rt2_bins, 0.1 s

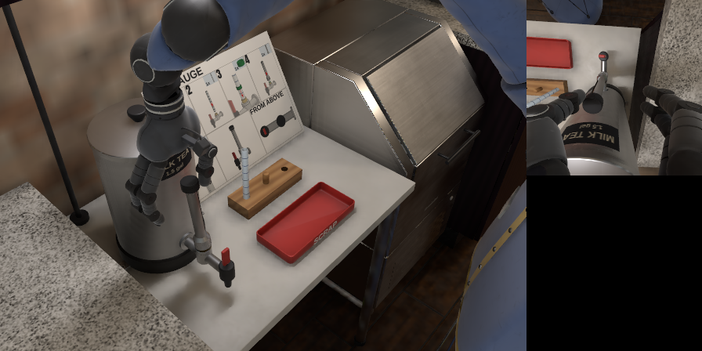R 690 236 268, 0 0 -100, 29 96 0, 96, tips 0 -60 177, 15 58 178, -15 58 178. Camera 264 761 891, 33 -67 -66, -90 -44 -1

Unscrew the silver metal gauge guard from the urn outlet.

0 127 125 128 129 128 121 108 128 127 128 128 123 128 128 123 128
